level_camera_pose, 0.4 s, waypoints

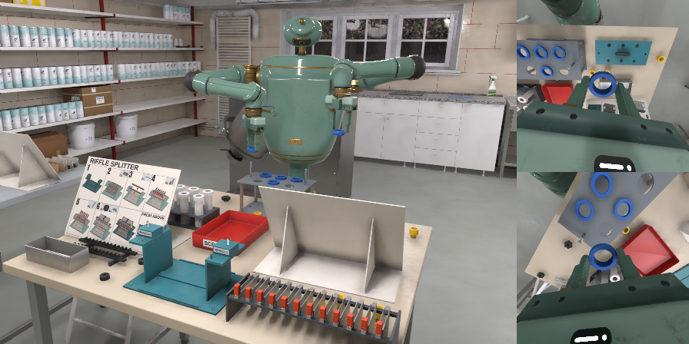R -17 379 1717, 0 100 0, 48 0 -88, 49. L 308 290 1636, 0 100 0, 79 0 -62, 48. Base. Camera 663, 0 27 96, 100 -1 0
R496595679500600500548500412049 L577572659500600500579500438048 B500500500

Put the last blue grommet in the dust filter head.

R501612678500600500533500406043 L577572659500600500579500438043
